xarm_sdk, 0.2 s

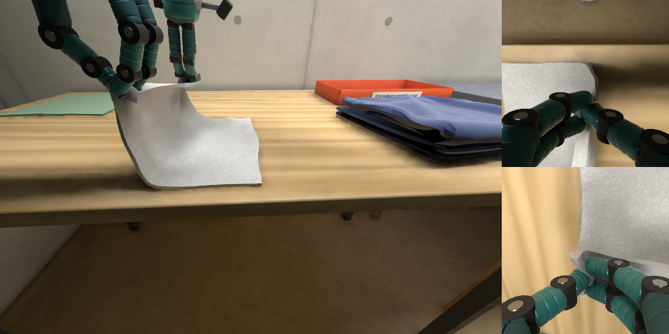R 629 131 112, 23 15 -96, -97 -3 -23, 0, tips 0 -5 145, 12 8 145, -12 7 147. L 399 135 128, 0 -4 -100, 0 100 -4, 0, tips 0 6 144, 12 -2 146, -12 -6 145. Base. Head 0 32. Camera 188 0 155, 85 0 -53, 0 -100 0
right.set_servo_cartesian([628.7, 131.4, 112.3, -166.5, 7.9, -86.6])
right.set_gripper_position(0)
right.move_thumb(0.0, -4.6, 145.1)
right.move_index(11.5, 7.7, 145.5)
right.move_middle(-11.5, 6.8, 146.9)
left.set_servo_cartesian([399.5, 134.7, 127.8, -177.9, 0.0, -179.7])
left.set_gripper_position(0)
left.move_thumb(0.0, 6.4, 144.1)
left.move_index(11.5, -1.9, 145.6)
left.move_middle(-11.5, -6.0, 144.5)
base.move(0.0, 0.0, 0.0)
head.move(0.1, 32.0)

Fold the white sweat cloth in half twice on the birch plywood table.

right.set_servo_cartesian([628.6, 126.9, 112.2, -166.7, 7.7, -86.6])
right.move_thumb(0.0, 24.2, 125.1)
right.move_index(11.5, -14.4, 134.1)
right.move_middle(-11.5, -19.5, 132.7)
left.set_servo_cartesian([398.5, 128.8, 126.3, -178.1, -0.1, -179.7])
left.set_gripper_position(3)
left.move_thumb(0.0, -20.2, 126.1)
left.move_index(11.5, 20.1, 132.8)
left.move_middle(-11.5, 13.0, 134.3)
